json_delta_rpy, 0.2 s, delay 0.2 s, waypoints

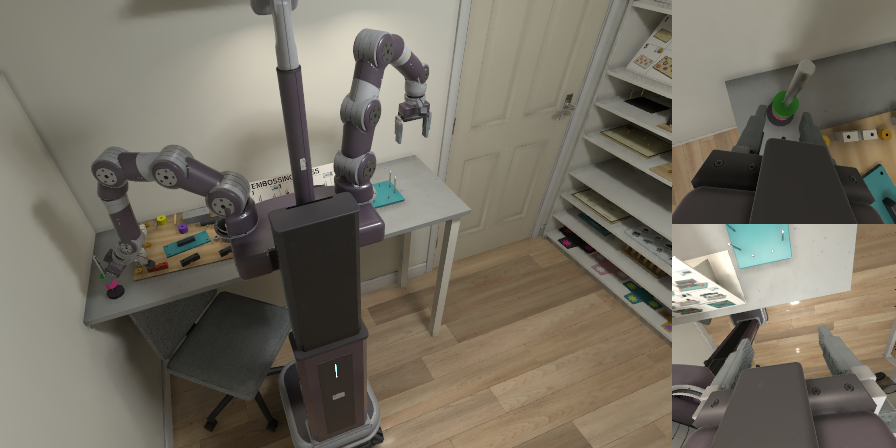R 230 -470 387, 0 0 -100, 0 -100 0, 94. L 260 638 96, 28 58 -77, 90 -44 0, 48. Base. Camera -912 182 1094, 73 -22 -65, -33 -94 -5

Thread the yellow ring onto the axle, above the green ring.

{"right": {"position": {"x": 0.1, "y": -0.9, "z": -0.3}, "rotation": {"roll": 0.1, "pitch": 0.0, "yaw": 0.0}}, "left": {"position": {"x": -14.5, "y": -28.8, "z": 12.0}, "rotation": {"roll": 0.1, "pitch": 0.0, "yaw": -0.4}}, "base": {"forward": 0.4, "left": 0.6, "turn_left": 0.0}}
